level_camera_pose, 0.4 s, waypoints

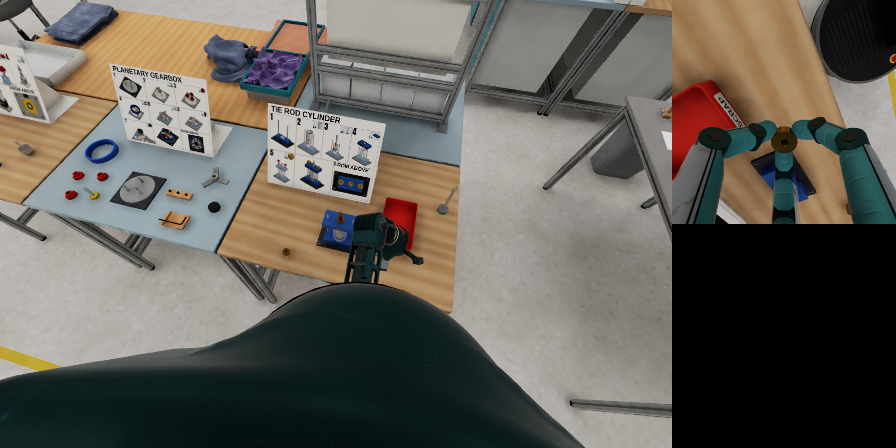R 148 813 345, 0 100 0, -95 0 -31, 19, tips 0 -17 152, 16 9 151, -16 9 151. Base. Camera 1720, 0 87 50, 100 0 0
R537703336500600500405500469019t500500500i500500500m500500500 B500500500

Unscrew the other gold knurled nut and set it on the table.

R538717335500600500405500469004t500517491i479488487m521488487
